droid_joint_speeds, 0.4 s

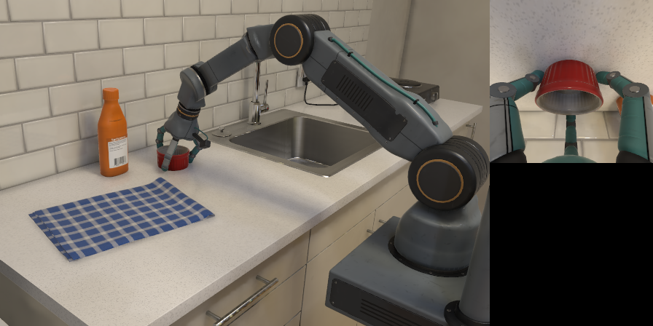R joints -1 54 68 -11 40 -68, 785 6 936, 40 -1 -92, 47 86 20, 85, tips 0 -54 147, 43 25 146, -41 23 147. Torso joints 536. Camera -139 882 1412, 56 -74 -36, -78 -62 5

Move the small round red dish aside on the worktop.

[0.03, 0.23, -0.65, -0.11, 0.49, -0.19, 0.51, 0.000, 0.000, 0.000, 0.000, 0.000, 0.000, 0.000, 0.000, 0.000, 0.000]
